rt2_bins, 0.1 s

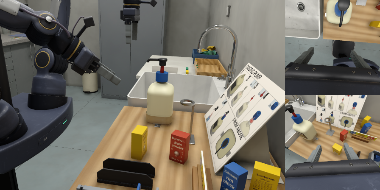R 421 -76 270, 69 39 -61, 49 -87 0, 66. L 402 264 343, 1 0 -100, 0 -100 0, 110. Base. Camera 618 -717 454, -15 93 -34, 98 17 3

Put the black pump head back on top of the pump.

0 128 128 128 128 128 128 102 117 130 129 128 128 128 0 128 128 128
